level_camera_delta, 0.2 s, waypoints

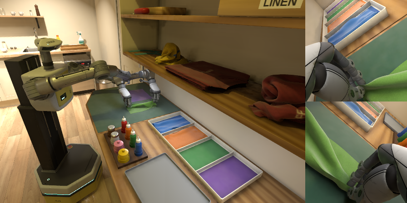R -191 671 1219, 3 100 -4, 56 -5 -83, 0, tips 18 45 134, 25 60 136, 7 58 135, -11 47 60. L 26 643 1259, 1 100 -2, -52 2 86, 0, tips 18 -45 133, 26 -59 135, 7 -57 134, -11 -46 60. Base. Camera 699, 1 46 89, 100 -2 0

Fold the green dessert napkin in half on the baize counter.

R500500500t501515495i498491497m499493497r500499500 L501503498500501500500t501487495i498507497m499504497r500501501 B500500500
